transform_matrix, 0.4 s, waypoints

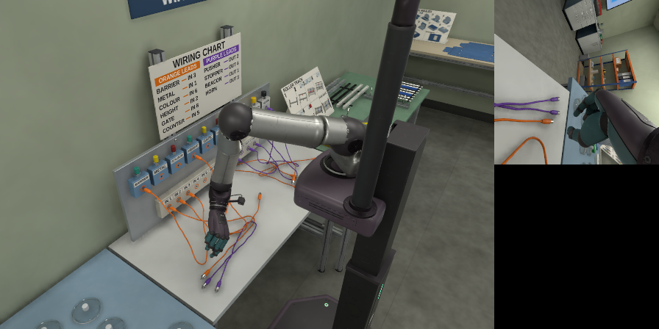R 348 332 106, 20 54 -82, -90 43 6, 11, tips 15 28 124, 15 66 125, 6 44 74, -10 40 66, -22 39 59. Base. Camera -252 930 1055, 49 -66 -58, -81 -59 0
matrix: -0.384 -0.901 0.200 0.348 -0.725 0.429 0.539 0.332 -0.572 0.062 -0.818 0.106; gripper: 0.011; thumb: 0.015 0.028 0.124; index: 0.015 0.066 0.125; middle: 0.006 0.044 0.074; ring: -0.010 0.040 0.066; little: -0.022 0.039 0.059
base: 0.000 0.000 0.000

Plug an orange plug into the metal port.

matrix: -0.286 -0.952 0.104 0.356 -0.770 0.294 0.567 0.352 -0.570 0.082 -0.817 0.011; index: 0.016 0.065 0.125; ring: -0.010 0.040 0.067; little: -0.021 0.039 0.059
